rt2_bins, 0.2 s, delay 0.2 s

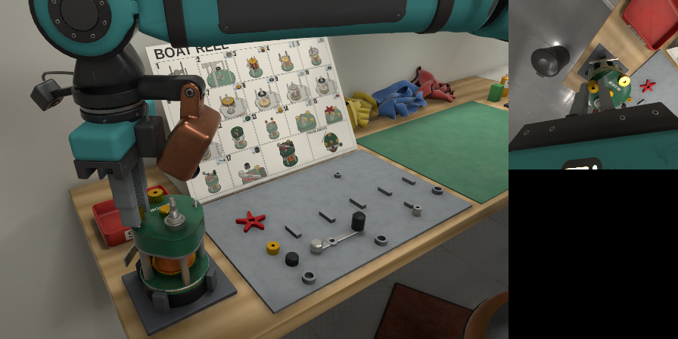R 828 348 145, 0 0 -100, 19 -98 0, 19. Camera 579 667 409, 26 -83 -49, -96 -29 -2

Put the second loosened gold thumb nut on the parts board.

0 127 125 144 128 128 124 223
